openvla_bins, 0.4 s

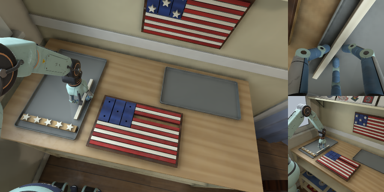R -317 7 849, -11 46 88, -98 -20 -2, 32, tips 0 -24 146, 20 12 146, -21 12 147. Base. Camera 1647, 10 -46 -88

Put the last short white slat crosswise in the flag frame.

128 128 128 128 128 128 35 128 131 128 125 127 128 131 127 128 128 128 128
